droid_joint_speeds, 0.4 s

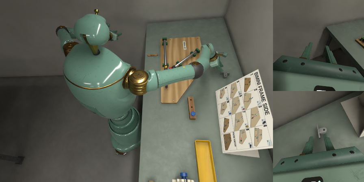R joints 83 44 -100 52 75 -81 -60, 602 -556 59, 19 -61 -77, -95 -30 0, 34. L joints 78 69 -101 123 17 -66 -74, 536 321 131, 89 5 -45, -1 -99 -13, 41. Torso joints 372. Base. Camera -273 -547 1026, 37 38 -85, 54 -83 -14

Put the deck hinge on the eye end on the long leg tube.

[-0.14, -0.14, 0.02, -0.32, -0.06, 0.23, -0.13, 0.73, 0.00, 0.00, 0.00, 0.00, 0.00, 0.00, 0.00, 0.63, 0.000, 0.000, 0.000, 0.000]
